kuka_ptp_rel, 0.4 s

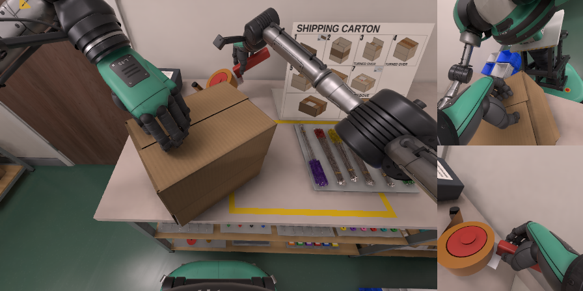R joints 78 11 -55 52 33 -58 21, 750 -80 948, 19 -9 -98, 96 23 17, 16, tips 17 30 125, 25 61 125, 4 60 125, -12 59 122, -26 58 109. L joints 71 48 -47 117 -63 99 119, 347 111 1041, 7 -3 -100, 65 76 2, 40, tips 15 -21 124, 21 -75 125, 4 -76 125, -13 -77 121, -28 -79 109. Torso joints 244. Base. Head 0 45. Camera 134 0 1288, 61 0 -79, 0 -100 0

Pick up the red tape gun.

R: PTP_REL {A1 2.53, A2 3.12, A3 -3.18, A4 4.22, A5 3.43, A6 -0.51, A7 -9.18}
R: GRIP(0.7)
R: SET_index({index_x 0.2, index_y -1.1, index_z -1.9})
L: PTP_REL {A1 0.24, A2 -0.06, A3 0.12, A4 0.02, A5 0.16, A6 0.12, A7 0.20}
L: GRIP(42.3)
SET_torso({t1 -1.5})
